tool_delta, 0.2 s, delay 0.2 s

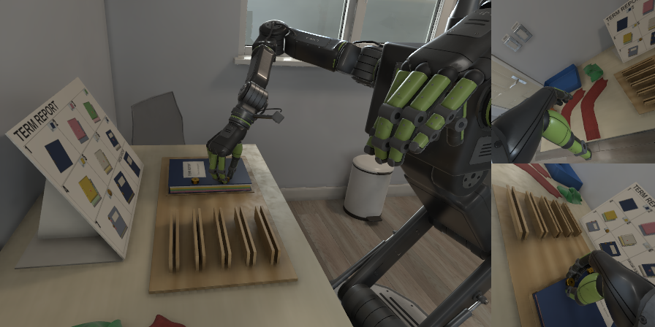R -25 417 799, 0 100 0, -66 0 -75, 12, tips 14 33 124, 24 59 125, 6 61 125, -10 40 62, -21 39 55. L 197 125 347, 0 100 0, 92 0 39, 96, tips 15 12 123, 21 -106 124, 4 -106 125, -13 -107 122, -28 -104 102. Base. Camera 466, 3 43 90, 100 -6 0

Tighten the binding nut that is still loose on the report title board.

R499501500499500599488t503514495i499493498m500494498r500500497l500500498 L500500500500500500500 B500500500
